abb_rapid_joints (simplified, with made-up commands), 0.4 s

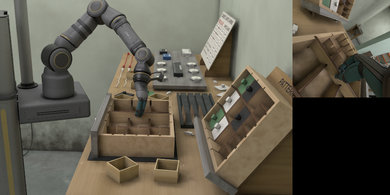R joints -17 44 -65 111 1 40 63, 316 -320 76, -17 6 -98, -28 -96 0, 0, tips 13 33 104, 17 45 105, 3 44 104. Torso joints 530. Base. Camera -85 -1601 593, 30 90 -32, 95 -31 1
MoveAbsJ [-16.7,43.6,-64.7,111.1,1.5,40.5,63.5], v10, fine, tool0;
g_MoveTo 0.0;
Set_thumb [12.6,33.0,104.4];
Set_index [17.2,45.1,104.6];
Set_middle [3.3,44.3,103.6];
Set_torso [529.7];
Set_base [0.0,0.0,0.0];

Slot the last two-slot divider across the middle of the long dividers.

MoveAbsJ [-16.5,43.9,-64.3,111.2,1.7,40.1,63.7], v10, fine, tool0;
Set_thumb [17.3,70.9,80.4];
Set_index [16.1,21.8,90.9];
Set_middle [4.4,26.9,91.4];
